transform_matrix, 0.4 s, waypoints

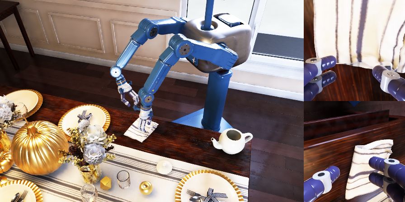R 598 4 98, -18 48 -86, -60 64 48, 38, tips 0 -28 145, 12 27 146, -12 27 146. L 592 190 68, 6 3 -100, -85 -53 -7, 48, tips 0 33 145, 12 -32 147, -12 -32 146. Camera 1003 1125 1220, -32 -66 -68, -89 46 -2
right matrix: -0.782 -0.597 -0.179 0.598 -0.600 0.644 0.475 0.004 -0.168 0.479 -0.862 0.098; gripper: 0.038; thumb: 0.000 -0.028 0.145; index: 0.012 0.027 0.146; middle: -0.012 0.027 0.146
left matrix: 0.531 -0.845 0.059 0.592 -0.847 -0.530 0.034 0.190 0.002 -0.068 -0.998 0.068; gripper: 0.048; thumb: 0.000 0.033 0.145; index: 0.012 -0.032 0.147; middle: -0.012 -0.032 0.146

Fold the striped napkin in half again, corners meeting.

right matrix: -0.783 -0.596 -0.178 0.598 -0.599 0.644 0.475 0.004 -0.169 0.479 -0.862 0.098
left matrix: 0.532 -0.845 0.055 0.592 -0.847 -0.531 0.030 0.167 0.004 -0.063 -0.998 0.078
